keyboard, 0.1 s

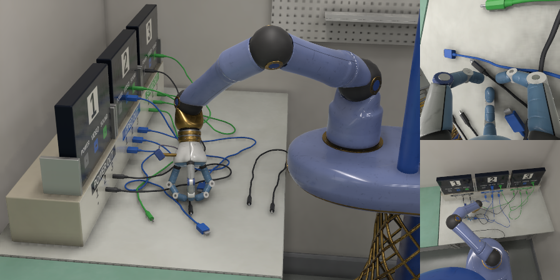R -42 835 1426, 3 84 -54, -4 54 84, 23, tips 0 -20 133, 17 10 133, -17 9 132. Base. Camera 1645, 0 42 91, 100 -1 0

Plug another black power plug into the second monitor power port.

> d2 f1 s1
